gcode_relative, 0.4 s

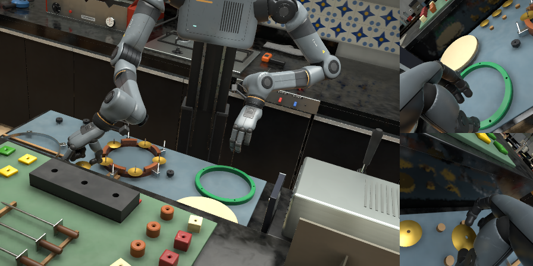R 624 -307 84, 0 0 -100, 50 -86 0, 23, tips 17 19 107, 26 73 109, 6 44 67, -13 42 60. L 396 146 123, 0 1 -100, -97 25 0, 34, tips 17 -22 123, 26 -72 124, 6 -72 125, -13 -40 67. Base. Camera 1632 65 815, -88 -4 -48, -12 98 14

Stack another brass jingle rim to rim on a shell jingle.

T1 G91 G1 X-83.0 Y20.5 Z-3.7 A0.1 B0.1 C-0.2 S7.9
T2 G91 G1 X0.0 Y0.0 Z0.0 A0.0 B0.0 C0.0 S34.1
